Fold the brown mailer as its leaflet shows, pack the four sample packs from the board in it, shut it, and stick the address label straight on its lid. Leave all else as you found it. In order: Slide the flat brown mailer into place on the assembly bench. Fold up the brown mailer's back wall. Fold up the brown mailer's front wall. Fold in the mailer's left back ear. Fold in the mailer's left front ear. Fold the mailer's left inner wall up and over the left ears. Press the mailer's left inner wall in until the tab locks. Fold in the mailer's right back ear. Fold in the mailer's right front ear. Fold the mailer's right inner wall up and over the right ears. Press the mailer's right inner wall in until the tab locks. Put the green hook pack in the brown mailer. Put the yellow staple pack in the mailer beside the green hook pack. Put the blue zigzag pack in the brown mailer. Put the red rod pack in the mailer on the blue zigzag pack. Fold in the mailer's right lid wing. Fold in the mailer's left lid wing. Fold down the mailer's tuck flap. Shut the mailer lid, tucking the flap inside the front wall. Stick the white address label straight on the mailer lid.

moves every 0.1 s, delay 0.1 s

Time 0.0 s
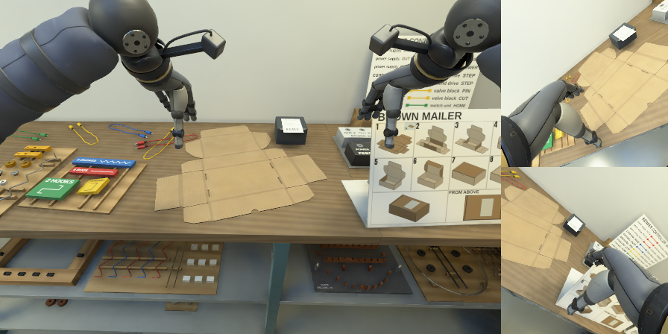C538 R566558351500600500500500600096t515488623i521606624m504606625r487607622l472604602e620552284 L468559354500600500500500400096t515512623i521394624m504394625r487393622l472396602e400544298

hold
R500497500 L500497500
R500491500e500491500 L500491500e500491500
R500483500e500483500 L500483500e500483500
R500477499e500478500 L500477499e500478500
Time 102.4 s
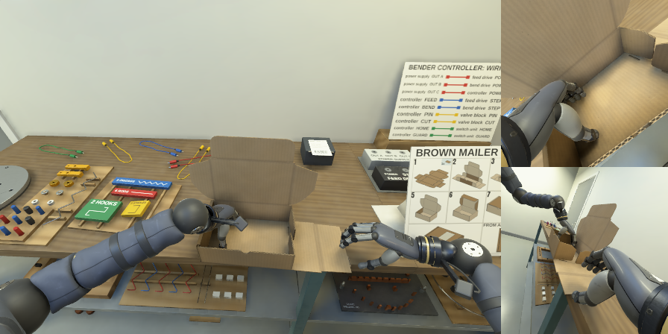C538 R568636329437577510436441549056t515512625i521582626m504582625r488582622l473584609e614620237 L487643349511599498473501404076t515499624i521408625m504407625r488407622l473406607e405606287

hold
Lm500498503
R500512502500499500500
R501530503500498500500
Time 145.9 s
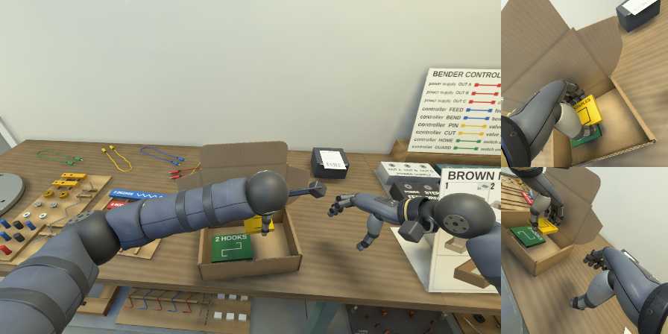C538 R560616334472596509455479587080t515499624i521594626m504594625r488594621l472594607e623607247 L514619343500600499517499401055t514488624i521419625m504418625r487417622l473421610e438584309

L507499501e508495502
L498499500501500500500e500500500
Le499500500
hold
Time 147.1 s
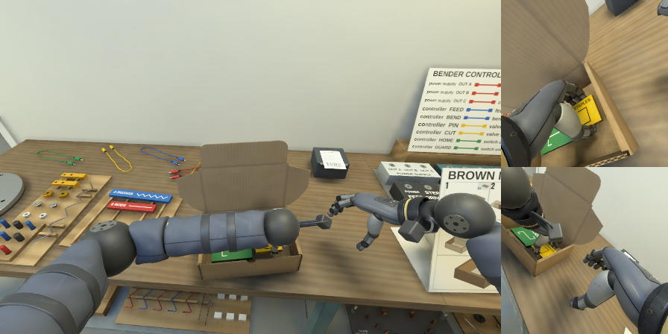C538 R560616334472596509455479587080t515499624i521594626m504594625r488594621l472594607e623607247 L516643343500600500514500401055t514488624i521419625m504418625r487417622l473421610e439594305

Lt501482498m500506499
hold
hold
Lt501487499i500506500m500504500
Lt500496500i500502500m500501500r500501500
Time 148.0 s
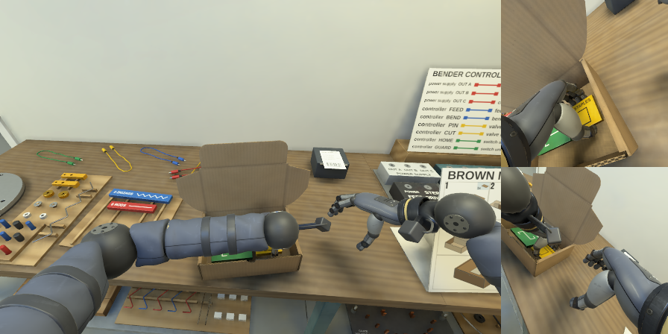C538 R560616334472596509455479587080t515499624i521594626m504594625r488594621l472594607e623607247 L516643343500600500514500401061t515492624i521415625m504416625r487414622l473418610e439594305

Lm500493500r500497500l500495500
Lm500494500l500496500
hold
Ll500498500
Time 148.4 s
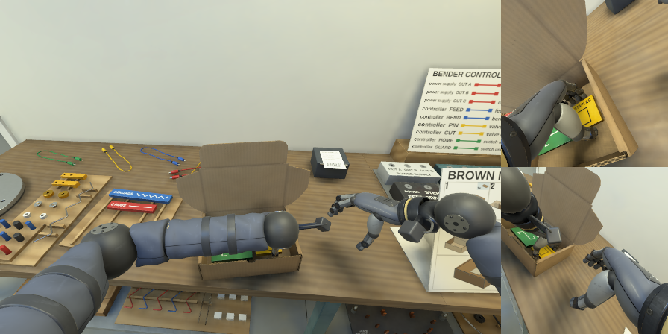C538 R560616334472596509455479587080t515499624i521594626m504594625r488594621l472594607e623607247 L516643343500600500514500401069t515495624i521413625m504409625r487412622l472412610e439594305

Ll500497499
Lm499499501
L500495500t500499500
L500477500500499500500m499500501
L499458500500498500500m500503500
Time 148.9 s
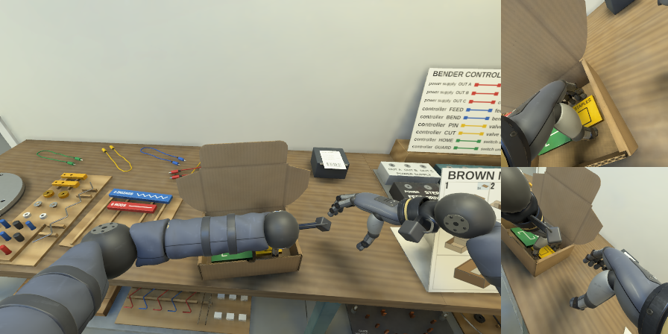C538 R560616334472596509455479587080t515499624i521594626m504594625r488594621l472594607e623607247 L516639342500600500515500401069t515494624i521413625m503409626r487412622l473412610e439593306

L494451499e496476509
L486456498e487477507
L470470497500502500500e472485501
L457484496500503500500
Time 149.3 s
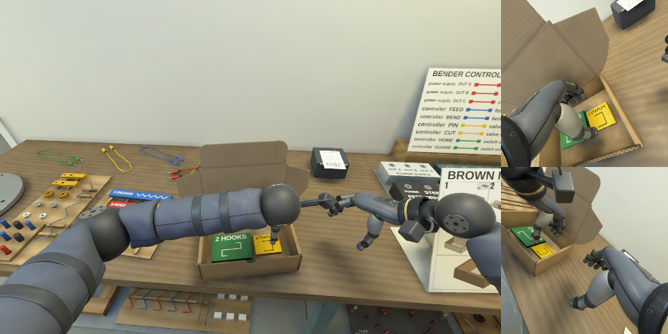C538 R560616334472596509455479587080t515499624i521594626m504594625r488594621l472594607e623607247 L511622342500600500515500401067t515494624i521413625m504411626r487412622l473412610e432584309

L451493495499504500500
L450499495499505500500
L450500495500505500500e447496479
L450500494500505501500e447494475
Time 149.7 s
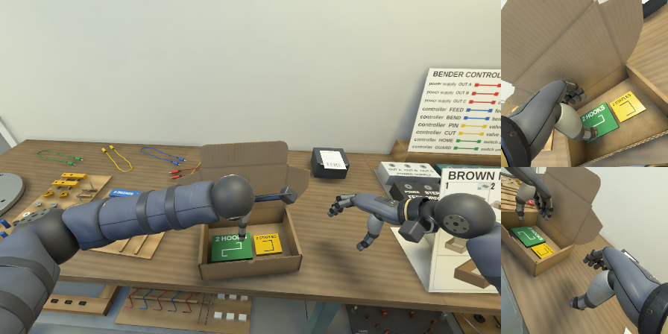C538 R560616334472596509455479587080t515499624i521594626m504594625r488594621l472594607e623607247 L490619340501600500509500400067t515494624i521413625m504411626r487412622l473412610e410583301

L451500495500505500500e450493471
L451501495499505500500
L450500495499505500500
L450500495500505500500
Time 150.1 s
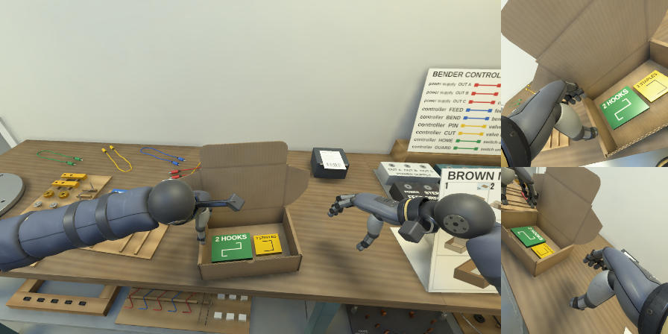C538 R560616334472596509455479587080t515499624i521594626m504594625r488594621l472594607e623607247 L468619338500600500501500400067t515494624i521413625m504411626r487412622l473412610e388580287

L450500496500504500500
L451501500500504500500
L454501510500504500500
L458502521
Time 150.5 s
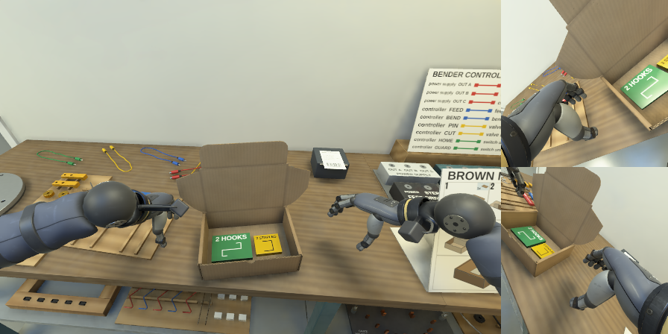C538 R560616334472596509455479587080t515499624i521594626m504594625r488594621l472594607e623607247 L446620338500600500494500400067t515494624i521413625m504411626r487412622l473412610e374575270

L465502533500501500500e495491494
L471503540e502496505
L474503543e506501511
L474504542
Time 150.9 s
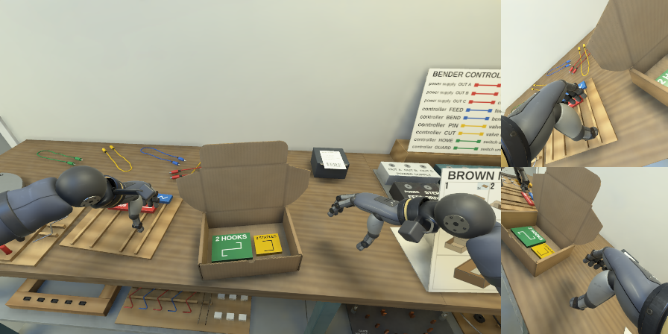C538 R560616334472596509455479587080t515499624i521594626m504594625r488594621l472594607e623607247 L429621355501600499492499400067t515494624i521413625m504411626r487412622l473412610e373574270

L474503542
L474503542
L475503543
L476506542
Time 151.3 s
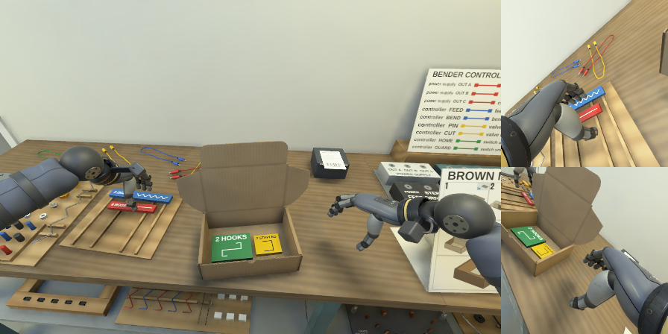C538 R560616334472596509455479587080t515499624i521594626m504594625r488594621l472594607e623607247 L419622372501600499492499400067t515494624i521413625m504411626r487412622l473412610e379575278

L480516535
L485523525
L493516513
hold
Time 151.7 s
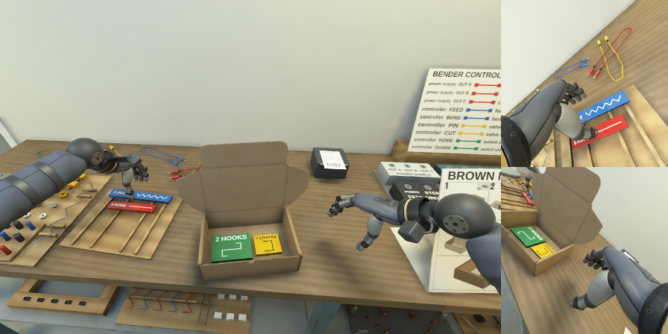C538 R560616333472596509455479587080t515499624i521594626m504594625r488594621l472594607e623607246 L411629386501600499492499400067t515494624i521412625m504411626r487412622l473412610e385578285

hold
L501500499
L500501500t500495500i500506500m500505500r500505500l499502500
L500505502m500511500r500510500l499507500
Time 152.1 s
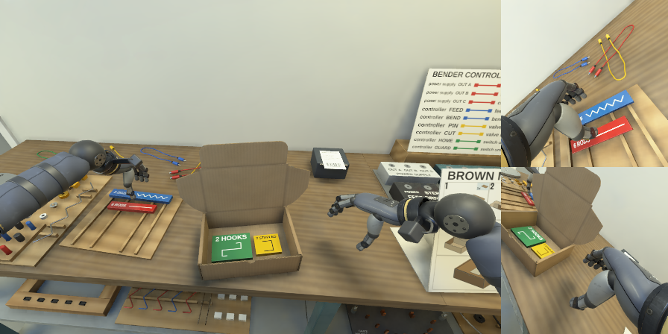C538 R560616334472596509455479587080t515499624i521594626m504594625r488594621l472594607e623607247 L411629386500600500492500400067t515494624i521413625m504412626r487412622l473412610e385578285

L500508504t500495500i500505500m500505500r500505500
L500509504t500495500i500505500m500505499r500505500
L500509503l500500499
L500509503501499501500t500499500i500501500m500501500
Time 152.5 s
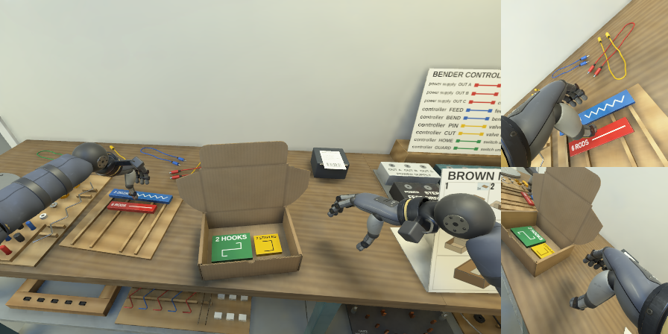C538 R560616334472596509455479587080t515499624i521594626m504594625r488594621l472594607e623607247 L411633387500600500492500400052t515487624i521420625m504420625r487420622l472419610e387580286

L499510504t500495500i500502500m500502500
L499515502t500499500i500501500m501500500
L500518500t500493500i500504500m500502500e503505503
L500512500t499500500i499500500m500501500e501501501
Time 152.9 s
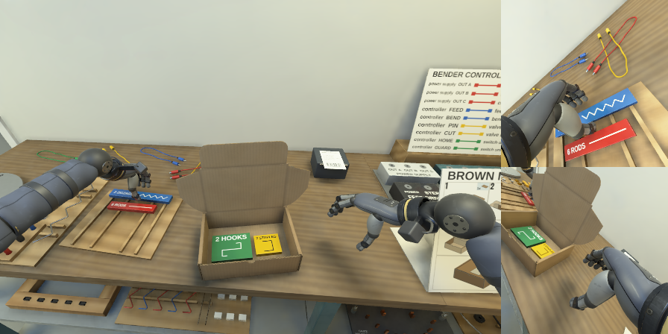C538 R560616334472596509455479587080t515499624i521594626m504594625r488594621l472594607e623607247 L410640388499600500493500400046t515484624i521423625m504422625r487421622l472419609e389582287

Lt500501500i500499500
hold
hold
hold
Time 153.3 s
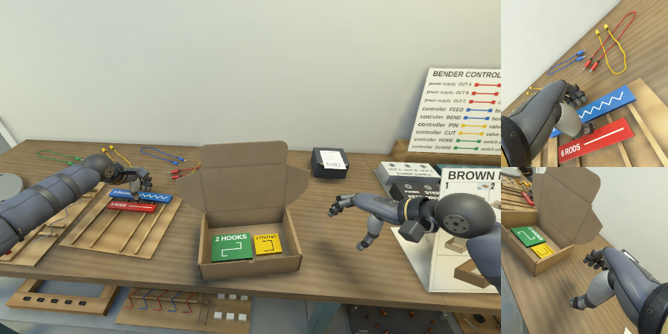C538 R560616334472596509455479587080t515499624i521594626m504594625r488594621l472594607e623607247 L411640389500600501493501400047t515484624i521422625m504422625r487421622l472419609e389582287

Lt500499500i500501500r500501500
L500500499t500491500i500509500m500509500r500509500l500509500
L500500498t500488500i500512500m500512500r500512500l500511500
Lt500489500i500512500m500512500r500512500l500511500
L500500499t500500499i500501500m500499500r500506500
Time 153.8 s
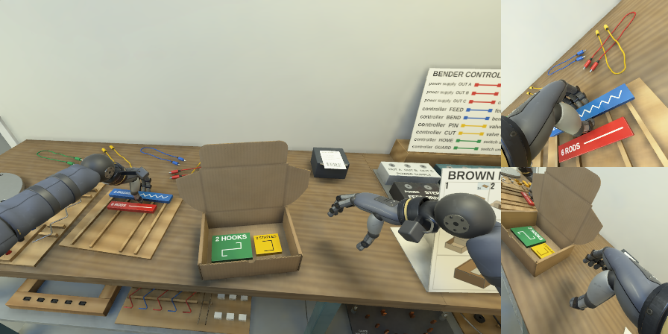C538 R560616334472596509455479587080t515499624i521594626m504594625r488594621l472594607e623607247 L411640388500600501493501400029t515477625i521433626m504432626r487431622l472430609e388582287

L500500498t500494498i500500499m500499499r500502499
L499500498t501486496i500503498m500500498r500503499
Lt501484496i499506498m500503499r501504499
Li499508498r501504499
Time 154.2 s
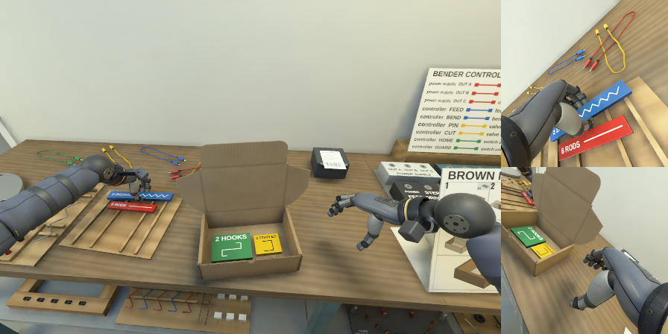C538 R560616334472596509455479587080t515499624i521594626m504594625r488594621l472594607e623607247 L410640387499600501493501400028t516474623i521431625m504431625r487433622l472432609e388582286

Lt500486497i500509498m500504499l500502500
L501498500i500510498
L501491500t499486497
L500481499i500509498
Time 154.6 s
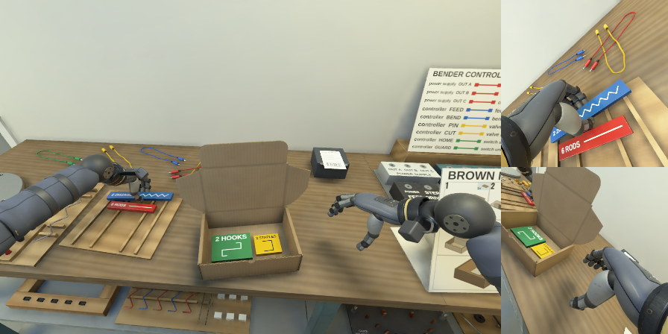C538 R560616334472596509455479587080t515499624i521594626m504594625r488594621l472594607e623607247 L410638387499600500493500400027t516475624i521432625m504432624r488433622l472434609e388581286

L501465498
L504454494
L512462479
L521477465
